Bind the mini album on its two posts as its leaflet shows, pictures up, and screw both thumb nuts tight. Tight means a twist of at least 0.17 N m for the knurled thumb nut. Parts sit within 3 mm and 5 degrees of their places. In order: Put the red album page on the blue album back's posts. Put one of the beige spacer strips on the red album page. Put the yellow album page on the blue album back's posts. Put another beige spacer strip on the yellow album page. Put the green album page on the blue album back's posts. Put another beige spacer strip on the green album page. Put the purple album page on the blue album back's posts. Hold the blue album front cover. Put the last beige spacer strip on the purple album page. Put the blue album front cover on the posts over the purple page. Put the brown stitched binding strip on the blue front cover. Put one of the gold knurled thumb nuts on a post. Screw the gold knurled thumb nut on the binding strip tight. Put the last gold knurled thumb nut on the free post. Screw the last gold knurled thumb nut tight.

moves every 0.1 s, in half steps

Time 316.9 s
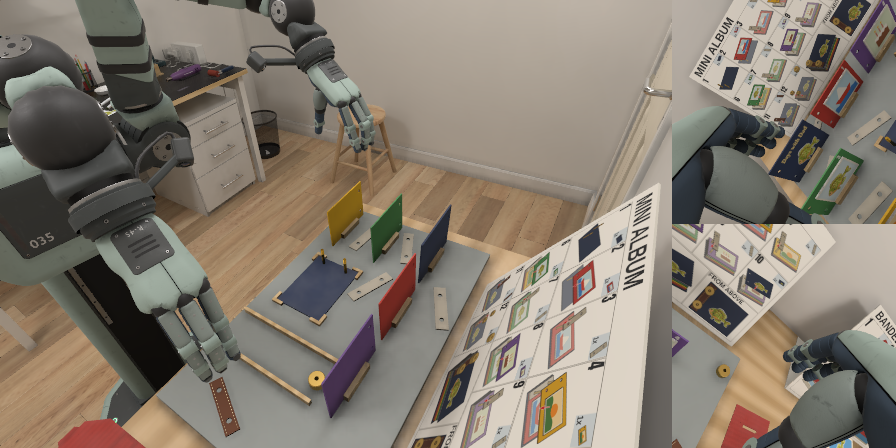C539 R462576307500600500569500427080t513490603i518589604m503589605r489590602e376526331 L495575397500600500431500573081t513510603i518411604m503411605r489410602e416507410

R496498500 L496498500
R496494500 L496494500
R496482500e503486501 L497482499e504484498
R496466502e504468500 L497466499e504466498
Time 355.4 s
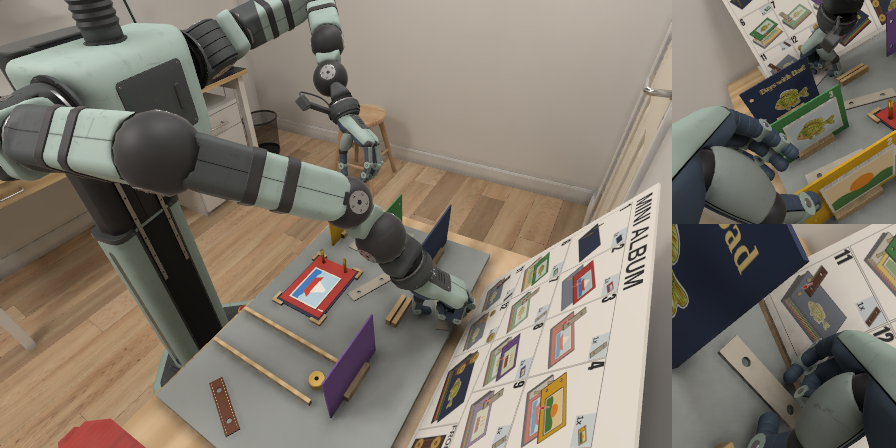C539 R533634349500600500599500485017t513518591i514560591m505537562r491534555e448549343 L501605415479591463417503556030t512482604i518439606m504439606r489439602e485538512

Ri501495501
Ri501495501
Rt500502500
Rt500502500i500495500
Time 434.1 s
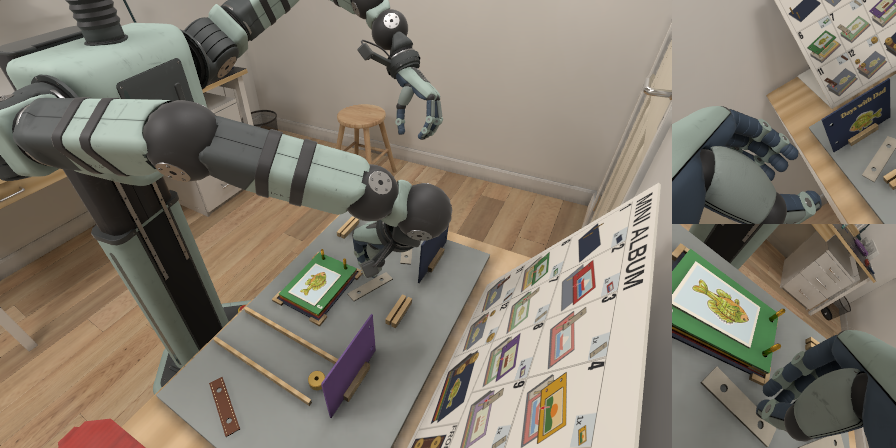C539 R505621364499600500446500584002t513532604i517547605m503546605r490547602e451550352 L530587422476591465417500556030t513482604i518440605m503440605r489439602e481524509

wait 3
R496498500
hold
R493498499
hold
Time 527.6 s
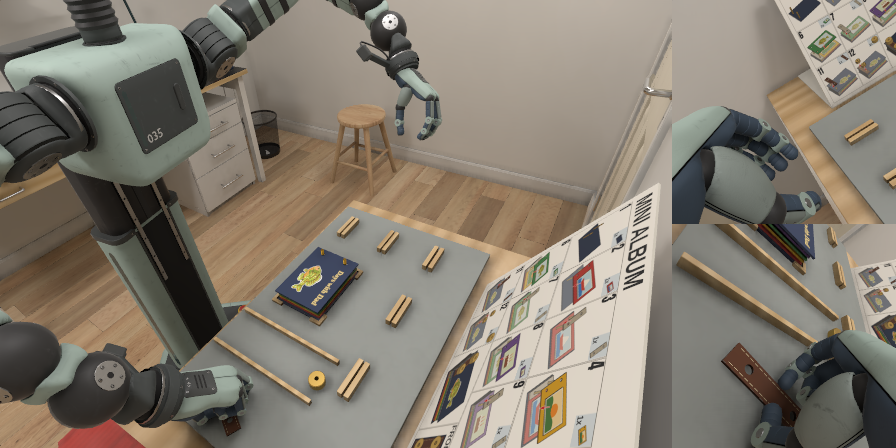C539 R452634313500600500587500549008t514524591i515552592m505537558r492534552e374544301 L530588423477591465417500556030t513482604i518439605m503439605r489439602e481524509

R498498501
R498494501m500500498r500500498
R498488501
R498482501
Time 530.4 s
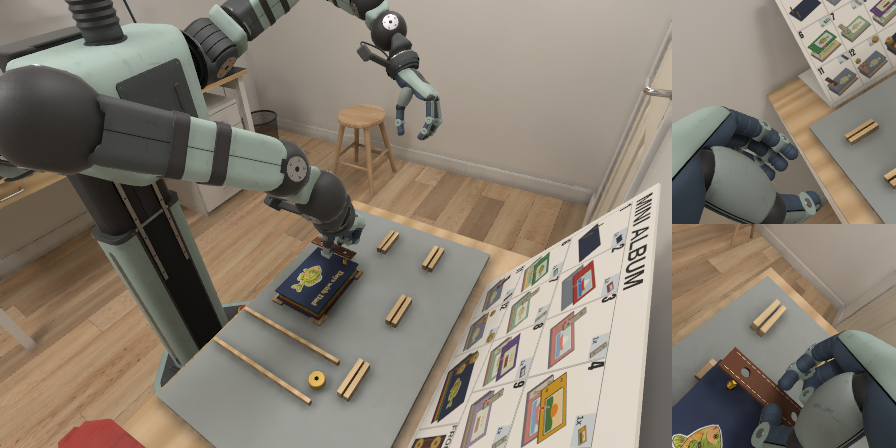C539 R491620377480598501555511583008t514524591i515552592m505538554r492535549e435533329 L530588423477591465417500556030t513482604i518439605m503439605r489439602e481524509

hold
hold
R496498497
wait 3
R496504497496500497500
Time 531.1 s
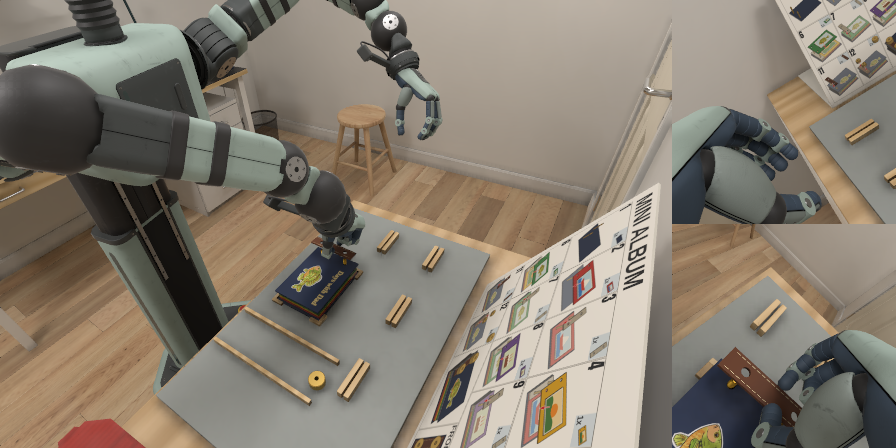C539 R491620377480598501555511583008t514524591i515552592m505538554r492535549e435533329 L530588423477591465417500556030t513482604i518439605m503439605r489439602e481524509

R498510496494500496500
R499514498
R498514501496500497500
R497510499
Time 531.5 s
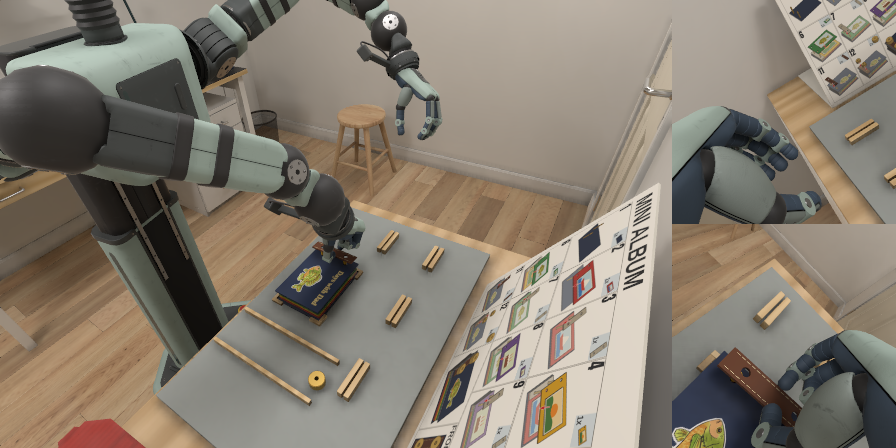C539 R491623377481598498555512582008t514524591i515552592m505538554r492535549e436533330 L530588423477591465417500556030t513482604i518439605m503439605r489439602e481524509

R497508499
R495504498
hold
R497502499
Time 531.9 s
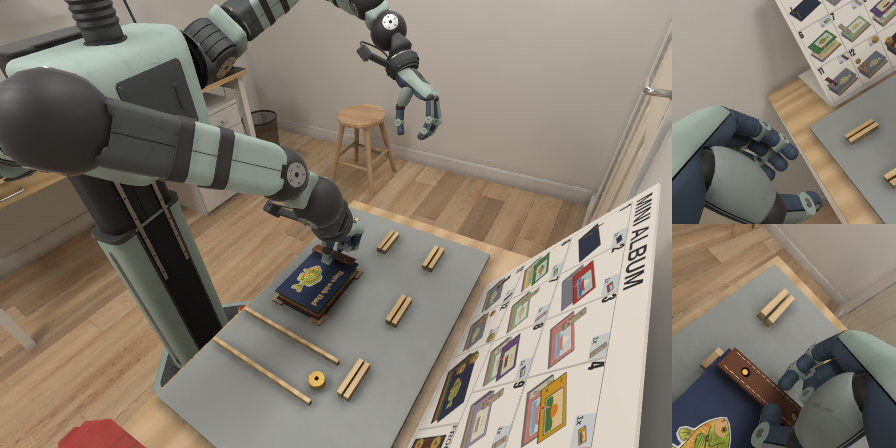C539 R491624377482598497555513582008t514524591i515552592m505538554r492535549e436533329 L530588423477591465417500556030t513482604i518439605m503439605r489439602e481524509

R501500502
R499500503
R499502503
R498502501501500502500
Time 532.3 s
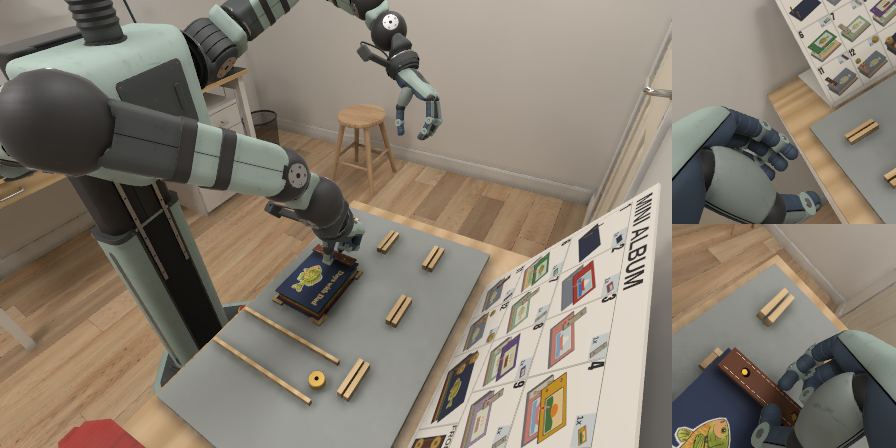C539 R491625377482598497556513582008t514523591i515551592m505538554r492535549e436534330 L530588423477591465417500556030t513482604i518439605m503439605r489439602e481524509

R497502499
hold
hold
R496500500
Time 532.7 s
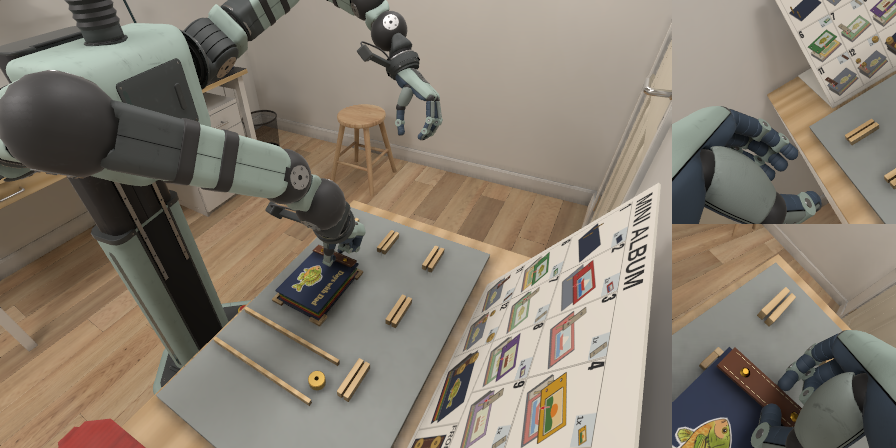C539 R491625377481598498555513582008t514523591i515551592m505538554r492535549e436534330 L530588423477591465417500556030t513482604i518439605m503439605r489439602e481524509

hold
hold
R497500499502500499500
R496500497503502496500t500503498i501497499r500501499
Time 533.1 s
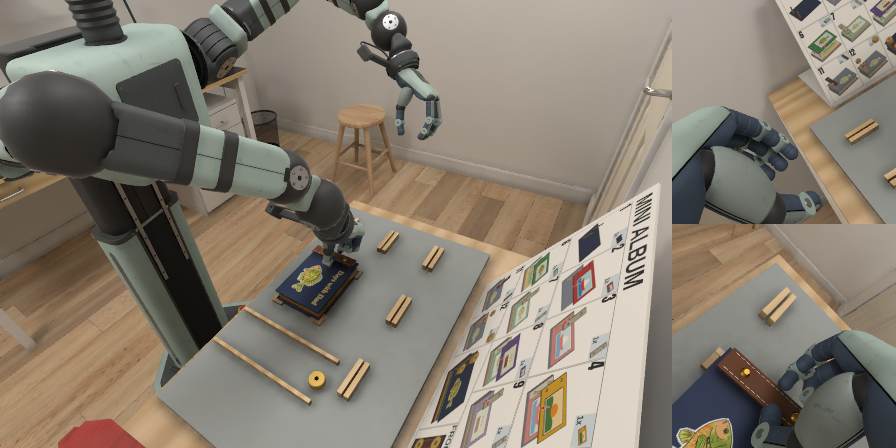C539 R491625377481598498555512582008t514523591i515551592m505538554r492535549e436534330 L530588423477591465417500556030t513482604i518439605m503439605r489439602e481524509

R496500497503502496500t500501500i500499500r500500499
R496500497503500496500t500499500i500501500r500499500
R496500497r500499501
Rt500498500r500500501
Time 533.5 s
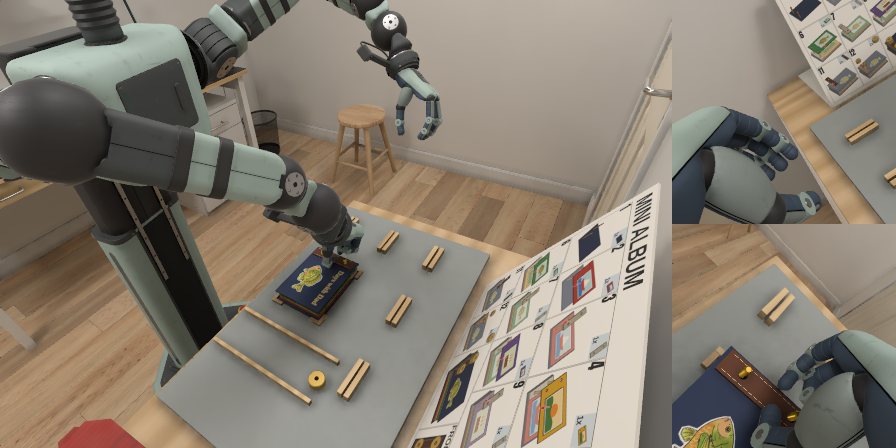C539 R491626377483599500556510582009t514523591i515552592m505538554r492534549e435535328 L530588423477591465417500556030t513482604i518439605m503439605r489439602e481524509

Rt499496500i499505500m500499503r500500503
Rt499494500i499508500m500500505r500499504
Rt500496500m500499506r500499505
hold
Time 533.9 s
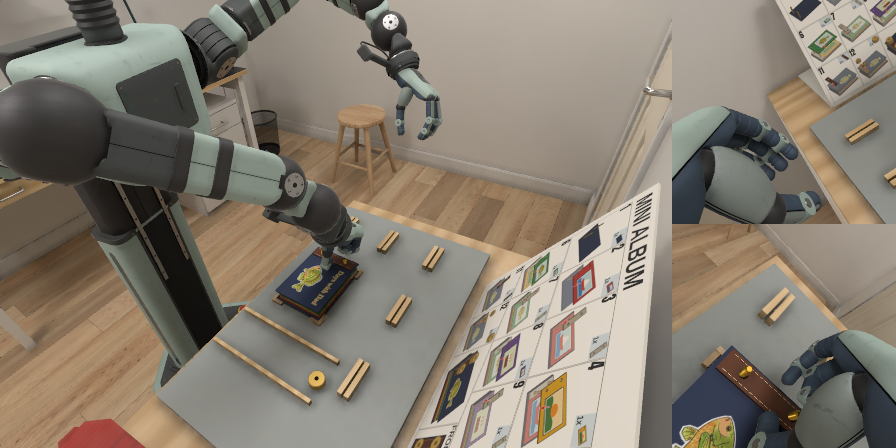C539 R491626377483599500556510582018t513517591i514559592m505537559r492534553e435535328 L530588423477591465417500556030t513482604i518439605m503439605r489439602e481524509

R497496499m500500503r500500502
R496490497t500501500r500500501
R496482491501494497500t500501499r500500501
R495474476503486496500
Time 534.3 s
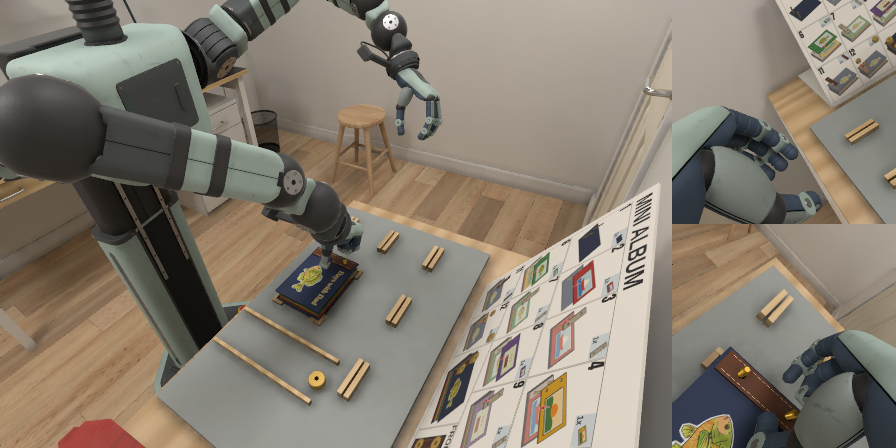C539 R490624376484599500555509583018t514518591i514560592m505537562r492534555e434534328 L530588423477591465417500556030t513482604i518439605m503439605r489439602e481524509

R491468455503474496500
R487464428502462495500
R485468407504450494500
R482478391505442493500
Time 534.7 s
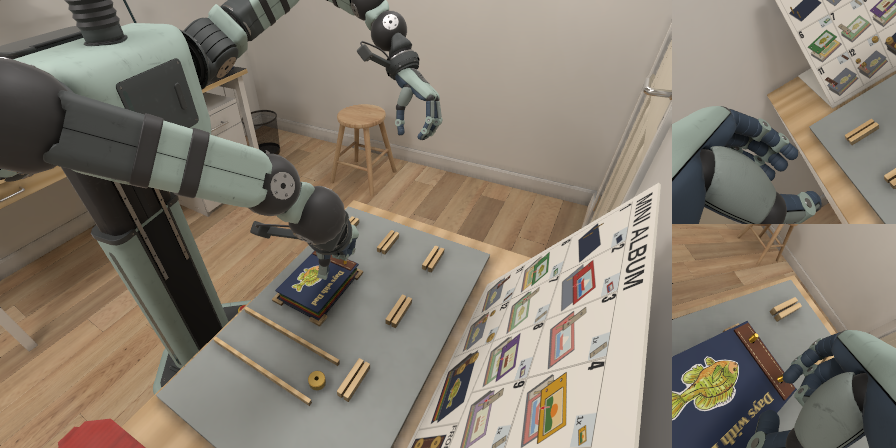C539 R489617362488599498532506595018t514518590i514560592m505537562r492534555e430530325 L530588423477591465417500556030t513482604i518439605m503439605r489439602e481524509

R479486381506436490500
R478488375506434490500
R478492382505436491500
R478500397505442493500
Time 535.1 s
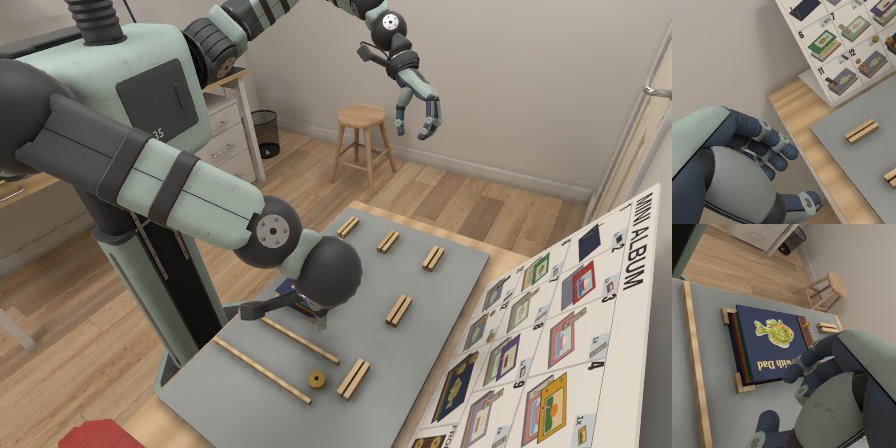C539 R485615337496600499486501599018t514518590i514560592m505537562r492534555e431530326 L530588423477591465417500556030t513482604i518439605m503439605r489439602e481524509

R482508413504450494500
R486516436502462495500
R490518458501476497500
R494518478500488500500
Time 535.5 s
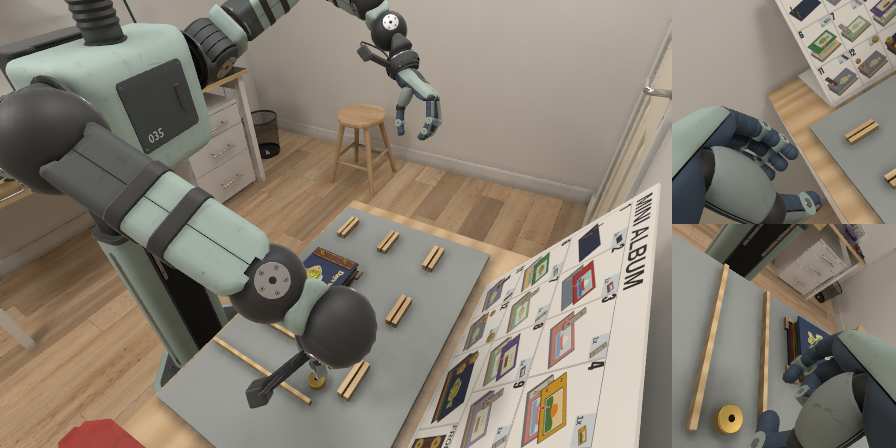C539 R482618322500600501458499591018t514518590i514560592m505537562r492534555e435537327 L530588423477591465417500556030t513482604i518439605m503439605r489439602e481524509

R496512493
R497506499499500498500
hold
R496498500500500500500
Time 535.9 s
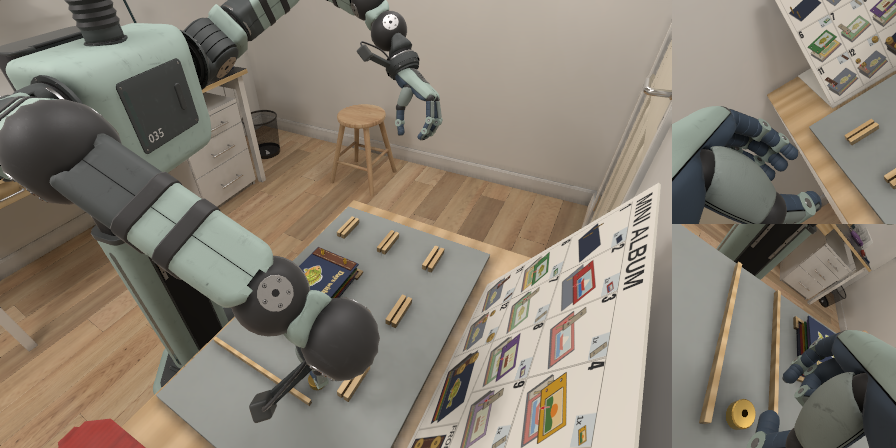C539 R482620321500600500457500590018t514518590i514560592m505537562r492534555e435539327 L530588423477591465417500556030t513482604i518439605m503439605r489439602e481524509

hold
hold
R498500501
hold
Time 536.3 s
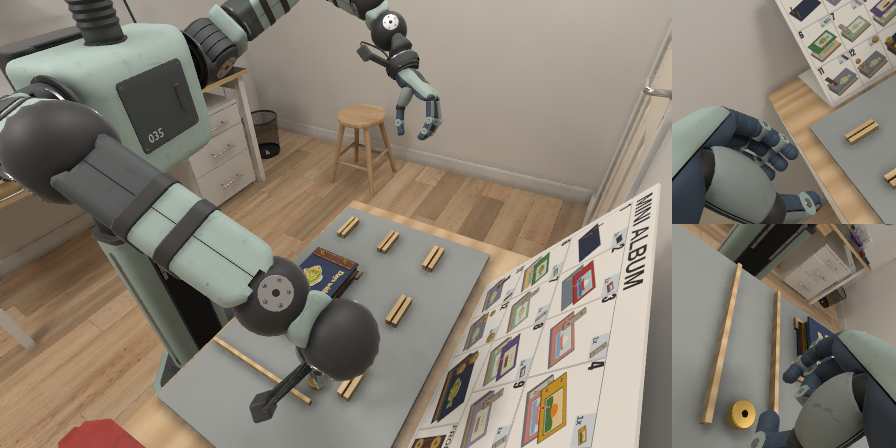C539 R482620321500600500457500590018t514518590i514560592m505537562r492534555e436539327 L530588423477591465417500556030t513482604i518439605m503439605r489439602e481524509

Rt500498503i500503504m500500503
Rt500492510i501511511m499503517
Rt500481513i503521512m499518534
Rt501475509i505523507m499540538
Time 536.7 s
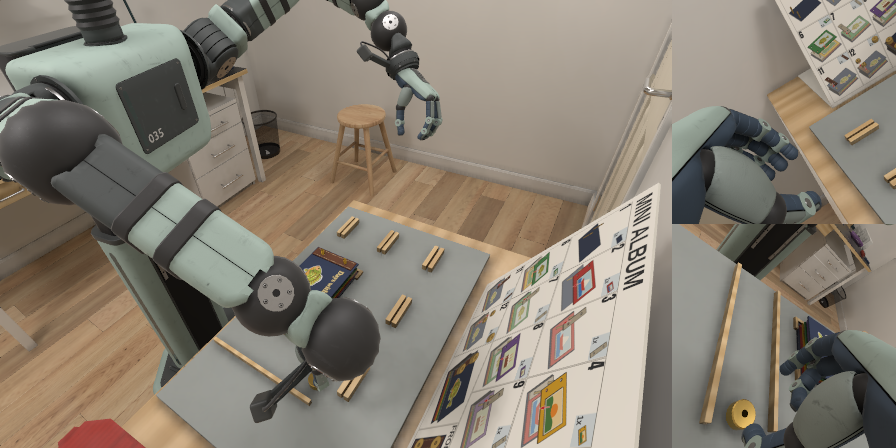C539 R482620321500600500457500590044t514505602i515578604m504545590r492534555e436539327 L530588423477591465417500556030t513482604i518439605m503439605r489439602e481524509

Rt499480503i505514502m501543524
Rm501536508
Ri502502499
Ri501502500
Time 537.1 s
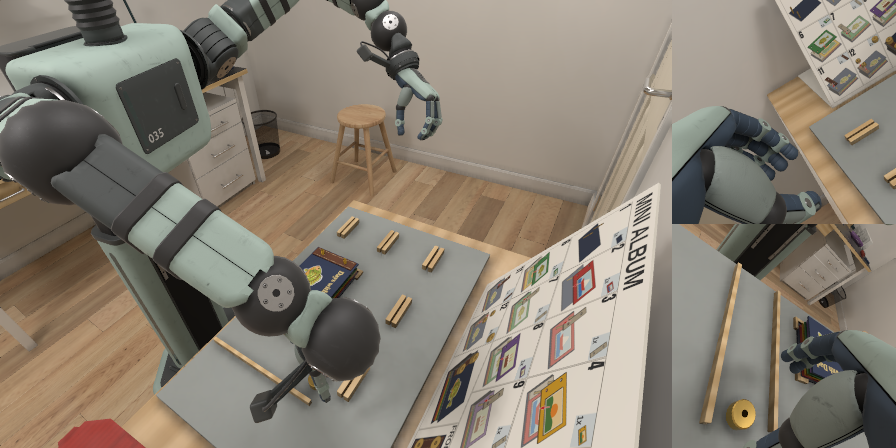C539 R482620321500600500457500590080t513490603i520588604m505588605r492534555e436539327 L530588423477591465417500556030t513482604i518439605m503439605r489439602e481524509

hold
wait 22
R498500501t500504501i500497501m500499500
R497504499t500509501i500493501m500496500
R499508498t500511501i500490501m500492500
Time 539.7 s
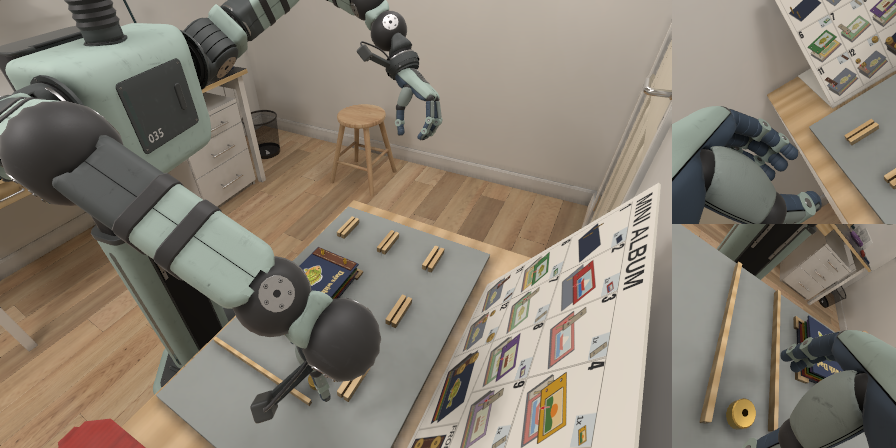C539 R482620321500600500457500590080t513494604i520586605m505588605r492534555e436540327 L530588423477591465417500556030t513482604i518439605m503439605r489439602e481524509

R500510500t500512500i500490500m500490500
R501510502t499511500i500490500m500490500
R500510500t499511500i500490500m500490500
R500510500i500489500m500489500
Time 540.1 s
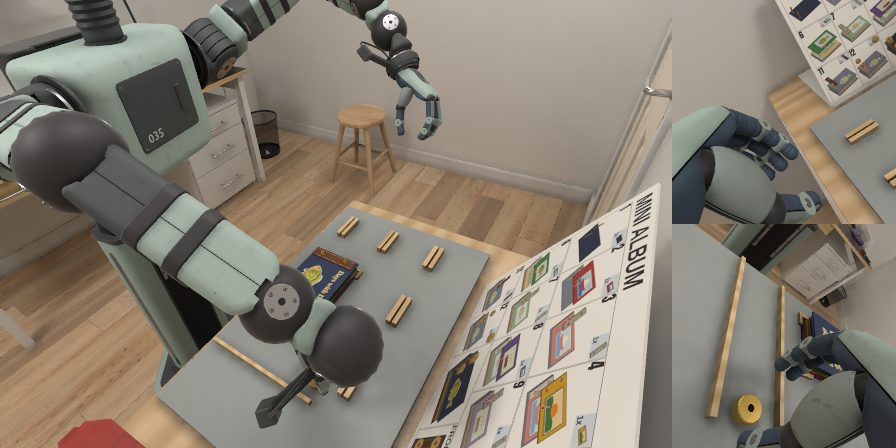C539 R483622321500600500457500590053t512508604i520572605m505575605r492534555e437542327 L530588423477591465417500556030t513482604i518439605m503439605r489439602e481524509

R500510500t500507500i500495500m500489500
R500510500i500495500m500495500
R501512502m500495500
R499518503t500503500i500497500m500498500
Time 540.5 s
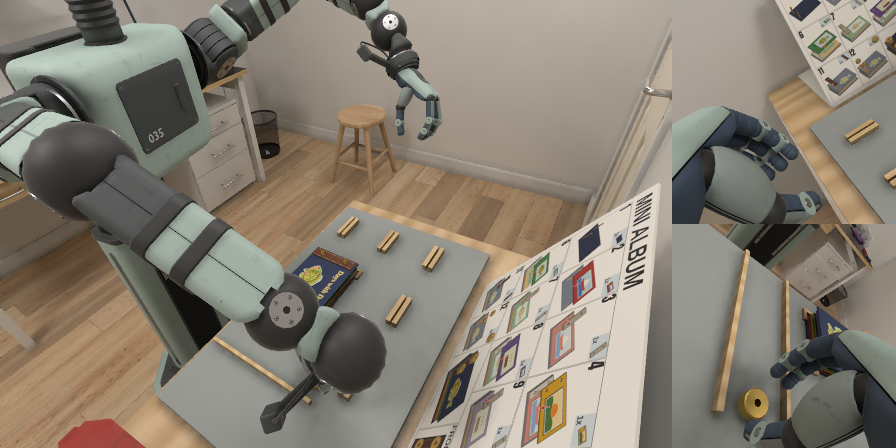C539 R483625321500600500457500590038t512514604i520565606m505566605r492534555e437545328 L530588423477591465417500556030t513482604i518439605m503439605r489439602e481524509

R497522504t500499500i500499500
R496522502t501500500
R497516499t500499500
R497508499
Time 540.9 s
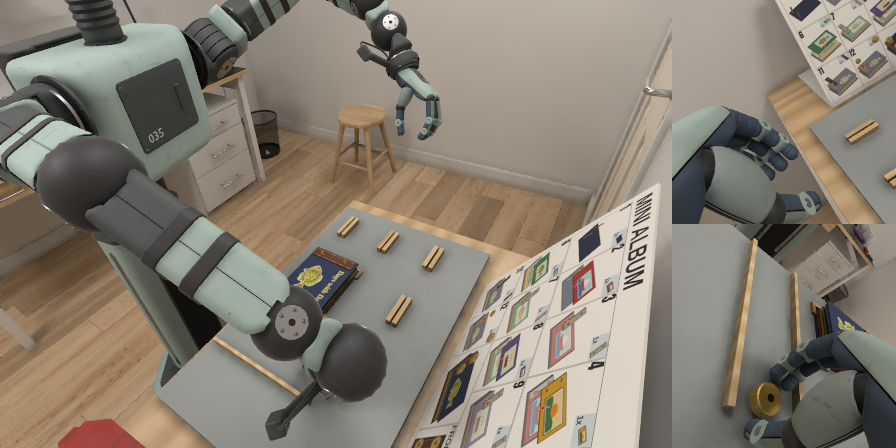C539 R484629321500600500457500590037t513515604i520564606m505564605r492534555e438548328 L530588423477591465417500556030t513482604i518439605m503439605r489439602e481524509

hold
hold
Rt500502500i500498500m500498500
Rt500505500i500494500m500495500
hold
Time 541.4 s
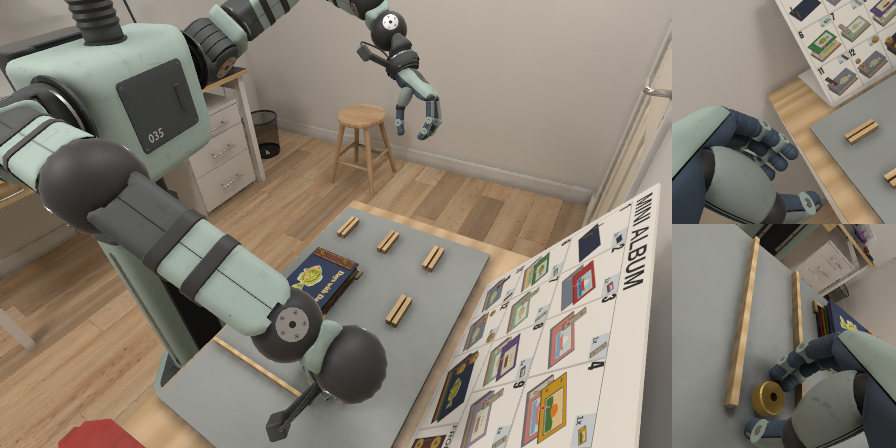C539 R484630321500600500457500590033t513516605i520561606m505562605r492534555e438549328 L530588423477591465417500556030t513482604i518439605m503439605r489439602e481524509

Rt500505500i500494500m500495500
Rt500504500i500494500m500495500
Rt500504500i500494500m500495500
Rt500505500i500494500m501495500
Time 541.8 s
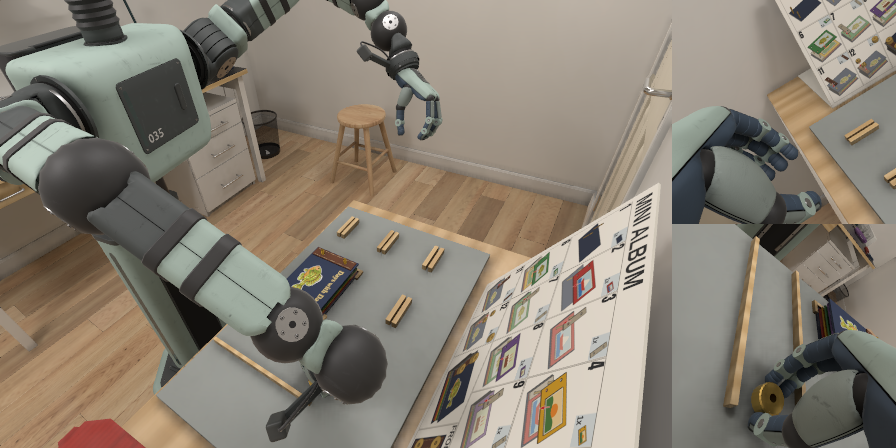C539 R484630321500600500457500590022t513520605i520555606m505556605r492534555e438549328 L530588423477591465417500556030t513482604i518439605m503439605r489439602e481524509

Rt500500499i500499500m501495500
Rm500495500
Rt500503500i499496499m500499500
Rt501509499i499493499m500499499r500500499
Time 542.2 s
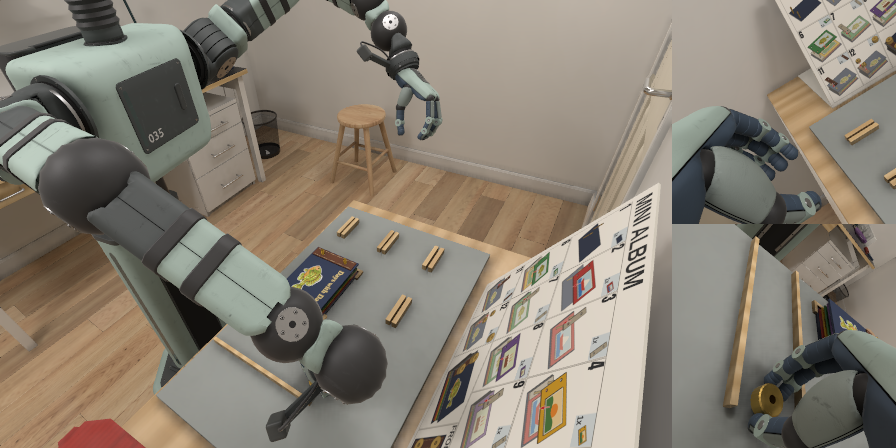C539 R484630321500600500457500590020t512520604i520553606m505552606r492534555e438549328 L530588423477591465417500556030t513482604i518439605m503439605r489439602e481524509

Rt501514497i499492498m500497498r500500497
hold
Rm499495498
R496496500i499492497r500500498
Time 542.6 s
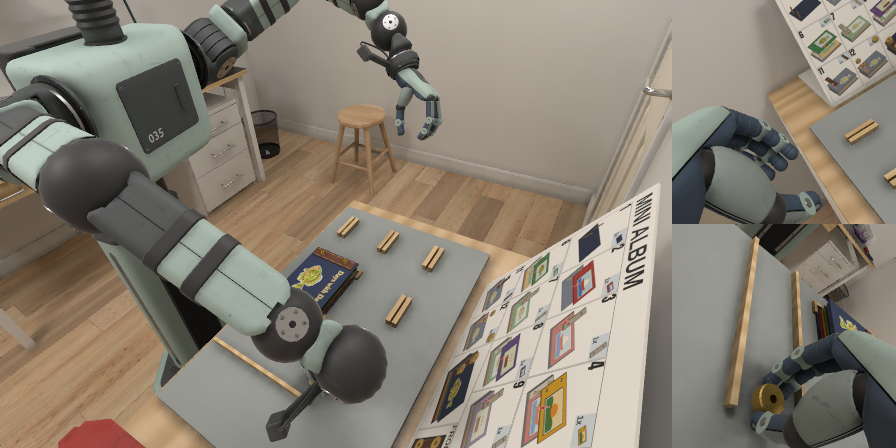C539 R484630321500600500457500590018t512522604i521553606m505552605r492534553e438549328 L530588423477591465417500556030t513482604i518439605m503439605r489439602e481524509

R496490502499498498500r500500498
R499480512499494498500
R503470523500488500500i498493498r500500498
R506460539500480500500
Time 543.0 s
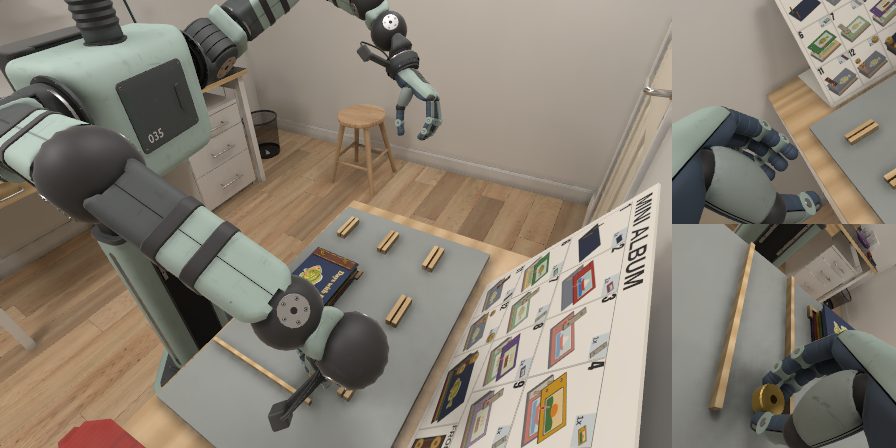C539 R484626323500600500453500588017t512522604i521552606m505552605r492534550e439545329 L530588423477591465417500556030t513482604i518439605m503439605r489439602e481524509

R509454556500470500500
R513454576500460500500i498492498r500501498
R516460592500454500500
R517468603500452500500
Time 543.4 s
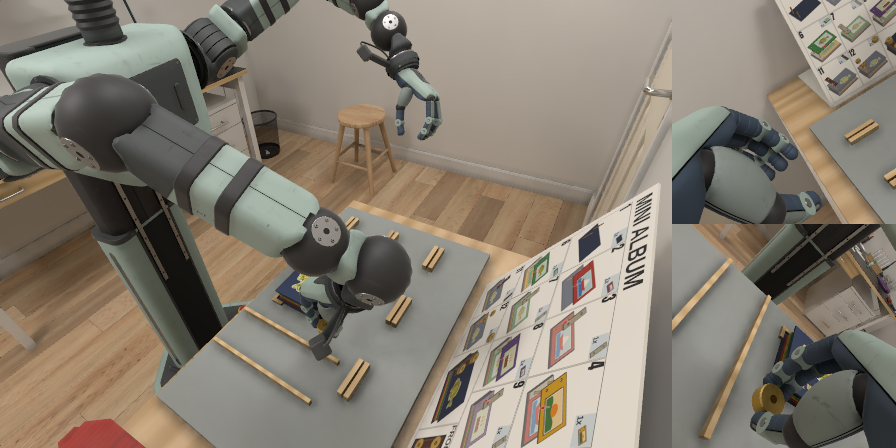C539 R488617338500600500431500572017t512522604i520553606m505552605r492535548e443537339 L530588423477591465417500556030t513482604i518439605m503439605r489439602e481524509

R519478607500452500500
R518484609500452500500t503513497r500501499
R516488606500454500500
R512496592500460500500
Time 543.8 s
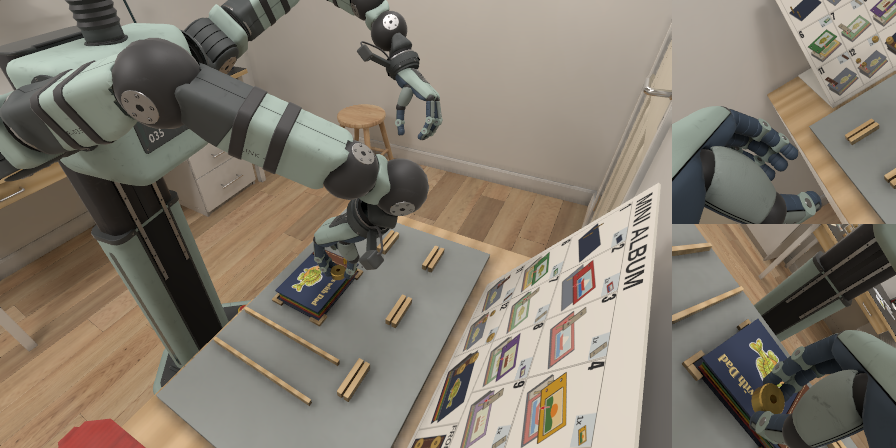C539 R492614361500600500410500544017t512522604i520553606m505552605r492535547e450535356 L530588423477591465417500556030t513482604i518439605m503439605r489439602e481524509

R509506573500466500500
R505514551500476500500
R502516530502484499500
R500516513t501512497i499491497r500501500
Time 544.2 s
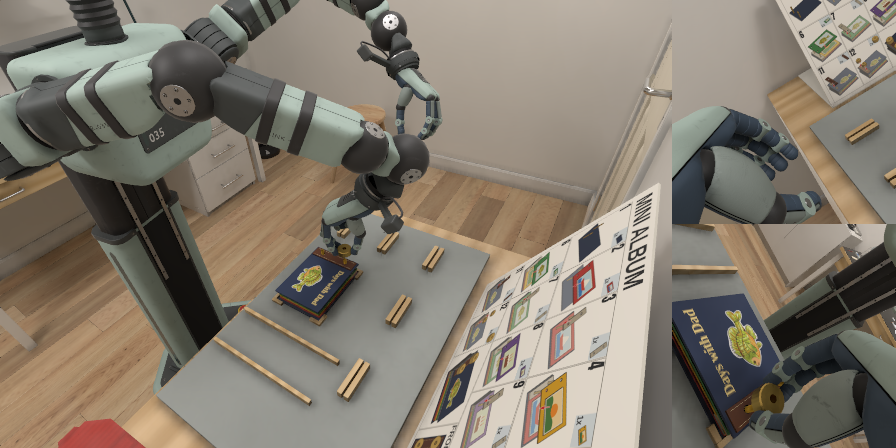C539 R495616373500600500403500525017t513522604i520553606m505552605r492536547e453539366 L530588423477591465417500556030t513482604i518439605m503439605r489439602e481524509

R499512503
R497508499500500500500
hold
hold
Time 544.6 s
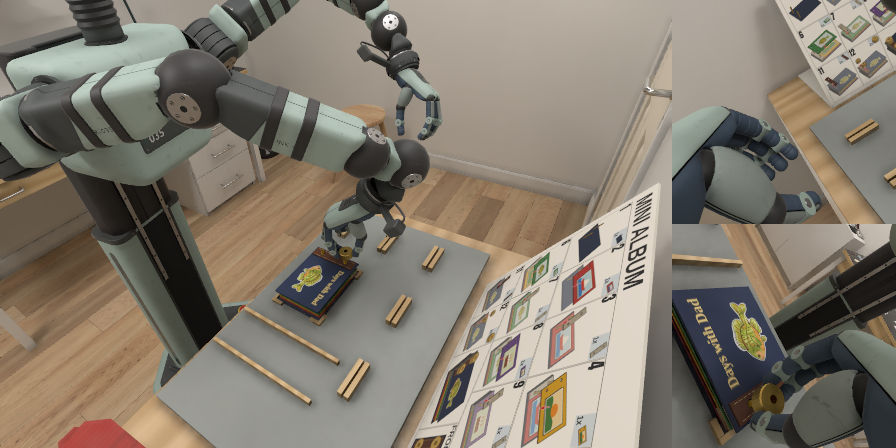C539 R495618374500600500403500525017t512522604i521552606m505552605r492537547e453541366 L530588423477591465417500556030t513482604i518439605m503439605r489439602e481524509

hold
R495502498
R493508499
R493510499
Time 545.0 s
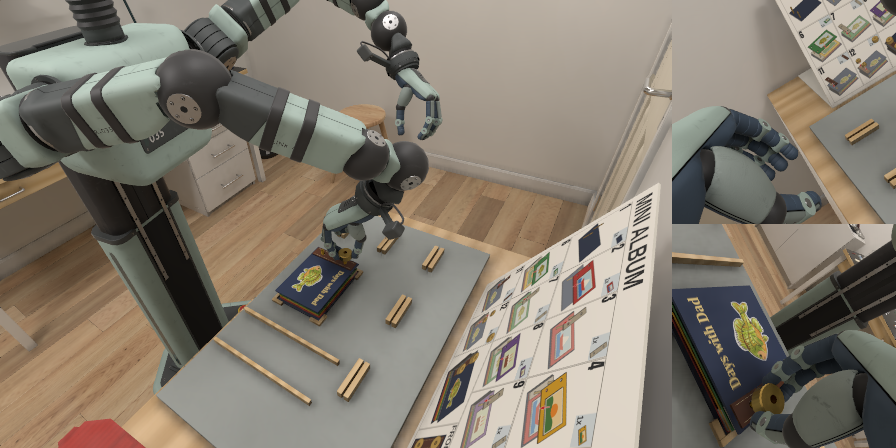C539 R494620374500600500403500525017t512522604i521552606m505552605r492537547e453541366 L530588423477591465417500556030t513482604i518439605m503439605r489439602e481524509

R493510499499498498500
R495508498
R495508498t502513497
R495510498t502515496i498491497
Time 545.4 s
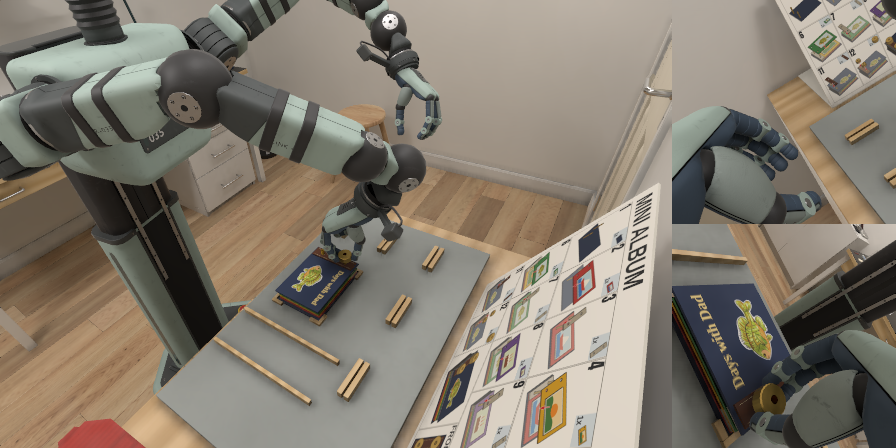C539 R494621374501600500403501524017t512521604i521551606m505551604r492537547e453541367 L530588423477591465417500556030t513482604i518439605m503439605r489439602e481524509

R495510498t502516496m501495498
R495510498i498491497
Rt503517495
Rt504517496
hold
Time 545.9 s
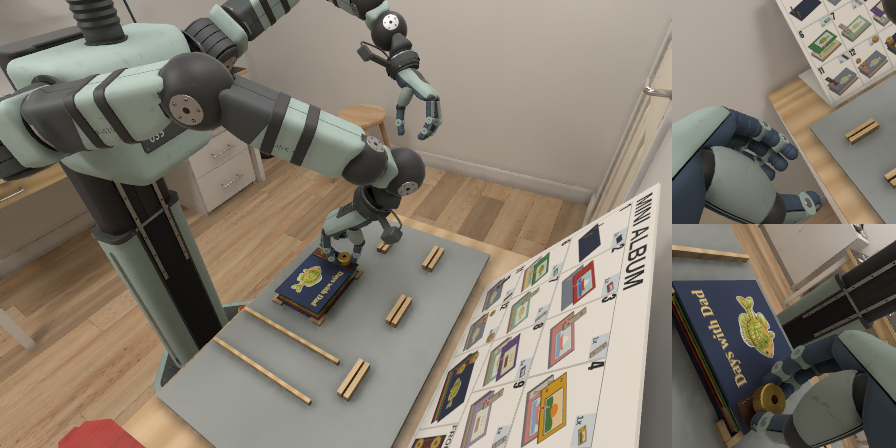C539 R494622374501600500403501524017t511522605i521552606m506552605r492537547e453542367 L530588423477591465417500556030t513482604i518439605m503439605r489439602e481524509

R496500497500502500500
R496498497500510500500
R495498498500520500500
R496498497500538500500
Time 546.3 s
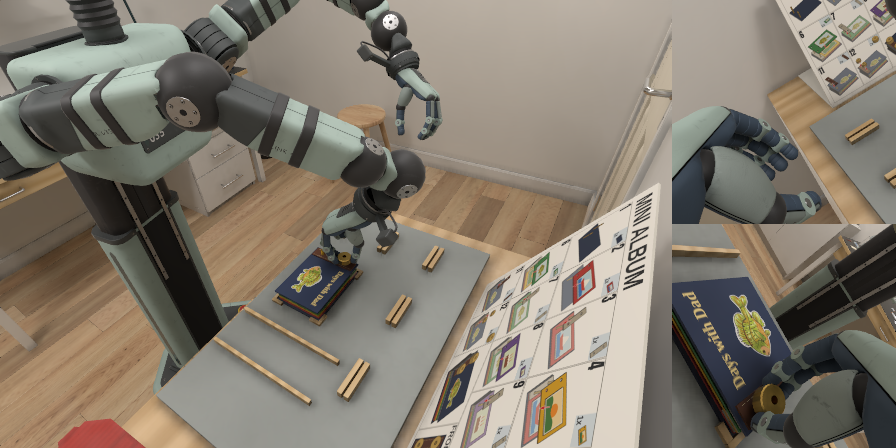C539 R494622374500600499406501534017t511522605i521552606m506552605r492537547e453541365 L530588423477591465417500556030t513482604i518439605m503439605r489439602e481524509

R499500498500556500500
R499500498500572500500
R497500499502582499500
R499500498502588499500
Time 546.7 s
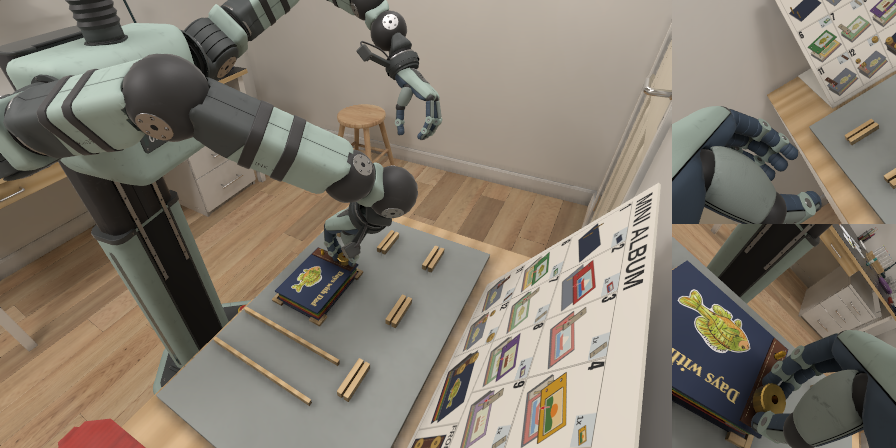C539 R494622374500600500436500577017t511522605i521552606m506552605r492537547e450538354 L530588423477591465417500556030t513482604i518439605m503439605r489439602e481524509

R498500496500588500500t506516496i497490497
R498500496500588500500
R496500497499588498500
R496500497499586498500
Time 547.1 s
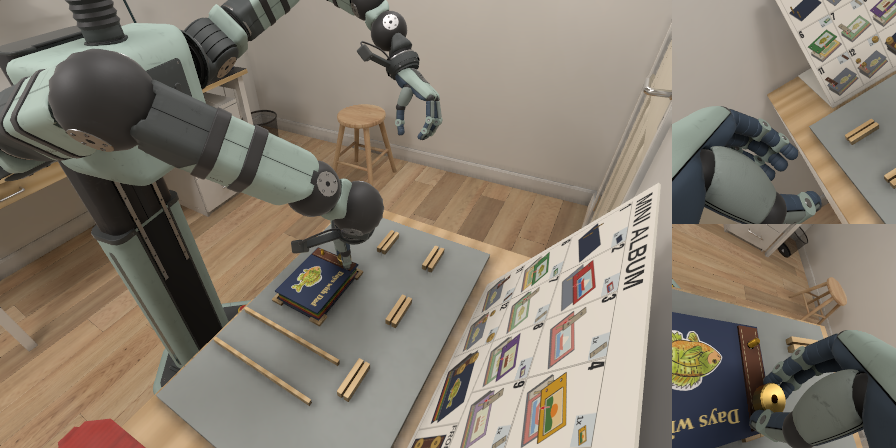C539 R494622374500600499494501600017t512523605i520553606m506552605r492537547e442533339 L530588423477591465417500556030t513482604i518439605m503439605r489439602e481524509

R496502497502586499500
R498502496502588499500
R497500495500590500500
R496502495500588500500
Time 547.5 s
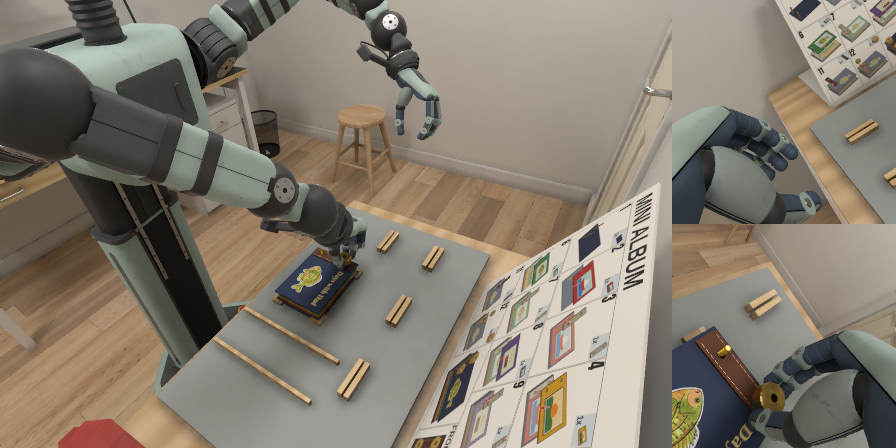C539 R495622374500600499554501584017t514523605i520553606m506552605r492537547e434529329 L530588423477591465417500556030t513482604i518439605m503439605r489439602e481524509

R496502497500586500500
R496502497500586500500t502515495i498488496
R496502497499588498500
R496502497499588498500
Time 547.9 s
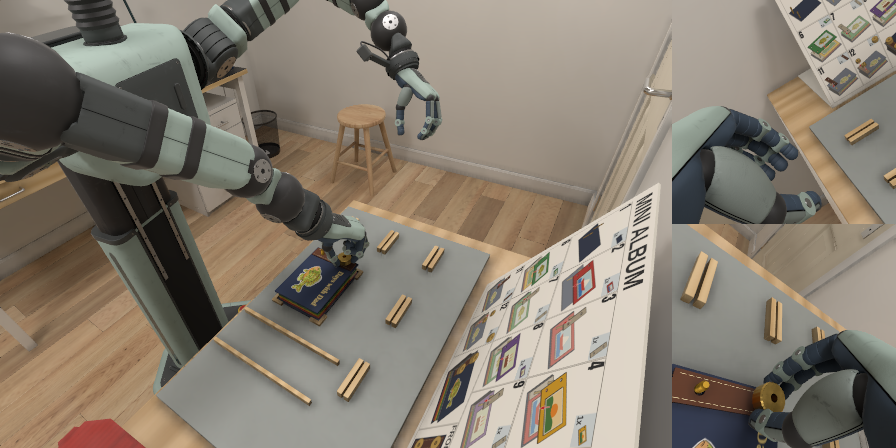C539 R495622373500600500594500535017t513523605i520553606m506552605r492537547e432526329 L530588423477591465417500556030t513482604i518439605m503439605r489439602e481524509

R496500497499586498500
R496500497500586500500e540492563
R495502498500586500500
R495500498500586500500
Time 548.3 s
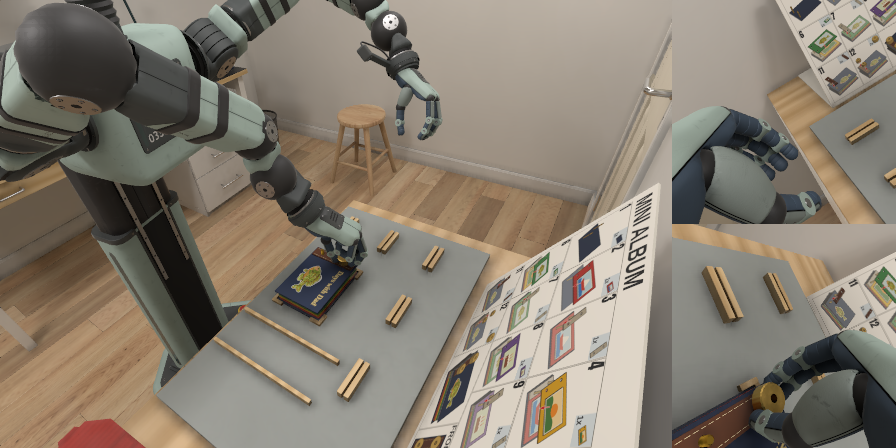C539 R494622373500600500597500475017t513522604i520553606m506552605r492537547e439524341 L530588423477591465417500556030t513482604i518439605m503439605r489439602e481524509

R494500496500586500500
R495500498497588499500
R495500498497586499500
R495500498500580500500t501516495m499495498e526522581
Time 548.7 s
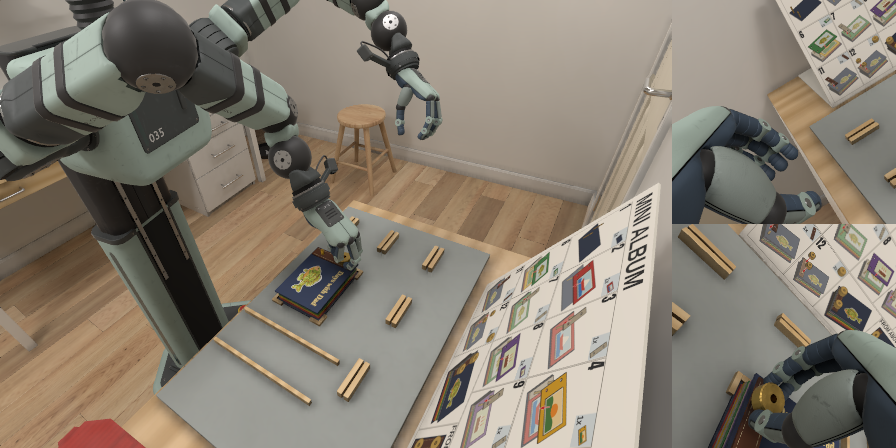C539 R494622373500600500563500423017t514522604i520553606m506551605r492537547e448527360 L530588423477591465417500556030t513482604i518439605m503439605r489439602e481524509

R495500498500568500500
R496500497500548500500e510510551
R496502497500530500500t501512497i499492498m500496499e504502540
R496500497t500504499i500497499m500499499
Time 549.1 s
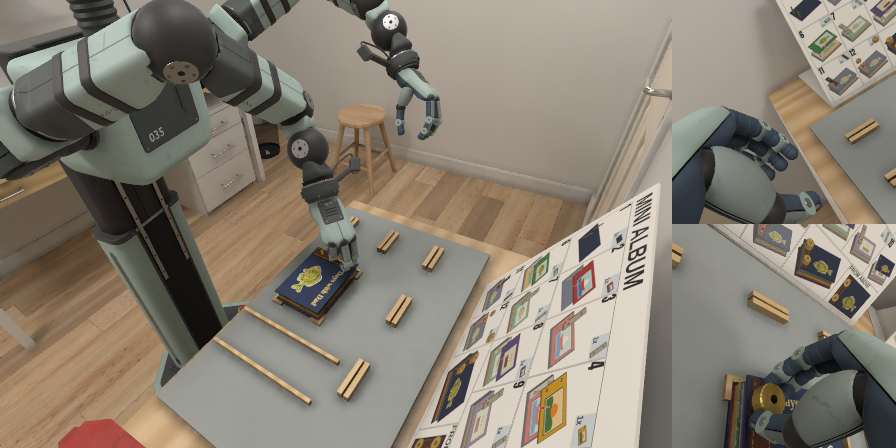C539 R494622373500600500536500407018t513522604i520553606m505551605r492537547e450528370 L530588423477591465417500556030t513482604i518439605m503439605r489439602e481524509

R496500497500504500500t501500500i500501500m500501500
hold
Rt501500500i499501500m500501500
Rt500499500i499501500m500502500
Rt500498500i500503500m500504500
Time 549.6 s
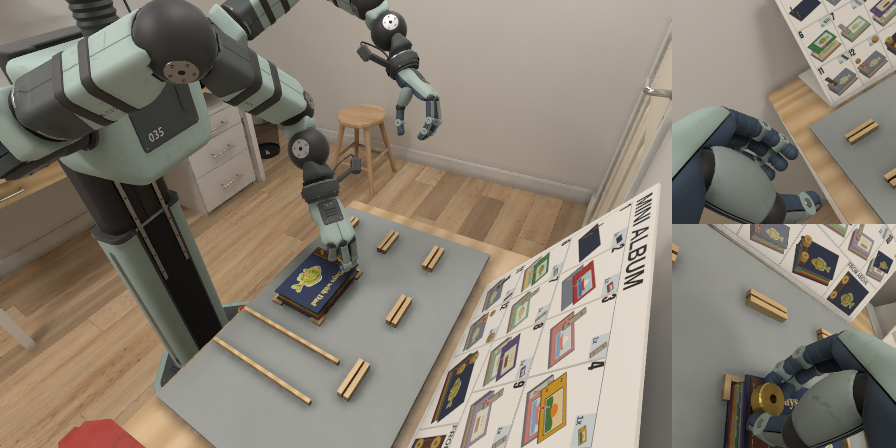C539 R494622373500600500536500407022t513519605i520554606m505553605r492537547e450528371 L530588423477591465417500556030t513482604i518439605m503439605r489439602e481524509

Rt500494499i500509499m500508500r500499502
Rt500494500i500511499m500508501r500498505
Rt499497500i500506499r500498506
R498498501499496498500t499501500i500501500r500499505
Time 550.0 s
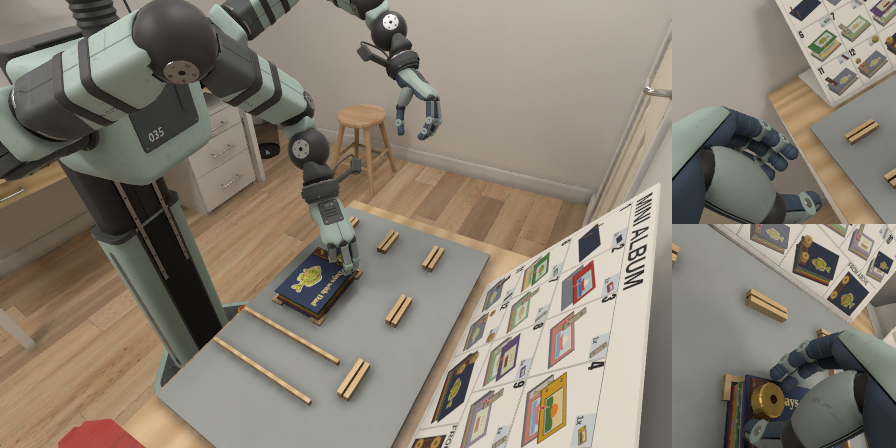C539 R494622373500600500536500407036t513514604i520564605m505561605r492535551e450528371 L530588423477591465417500556030t513482604i518439605m503439605r489439602e481524509

R500496500499480498500t500503500i500498500m500501500r500499504
R500494500500460500500
R499496498501430502500t500501500
R497498499500404500500
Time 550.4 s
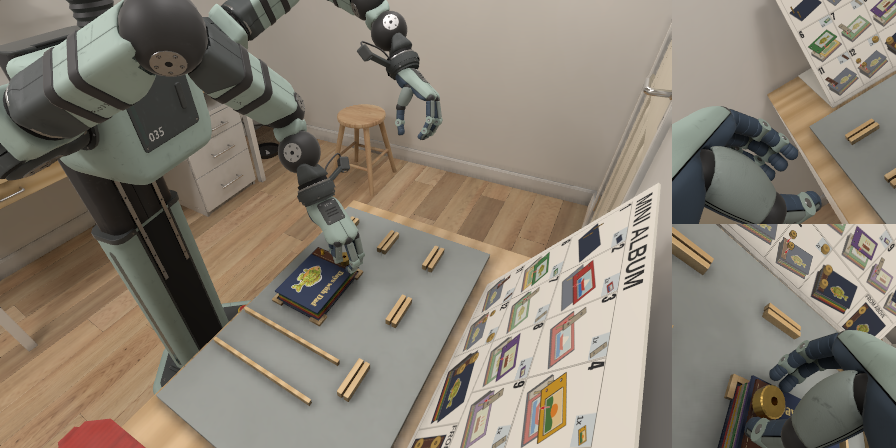C539 R495622373500600499562500421033t513516604i520562605m505562606r492534555e448524366 L530588423477591464417500556030t513482604i518439605m503439605r489439602e481524509

R496498500502396499500
R496498500502398499500
R497498499500402500500
R499498498500402500500e456508397
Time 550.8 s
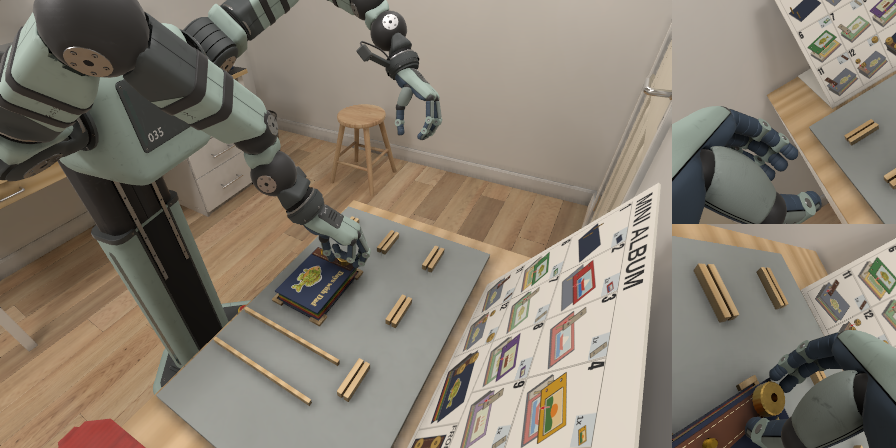C539 R494622373500600499599500484033t513516604i520562605m505562606r492534555e440518348 L530588423477591465417500556030t513482604i518439605m503439605r489439602e481524509

R498498501501400502500
R498498501503392501500
R498498501502388499500
R498500501502384499500
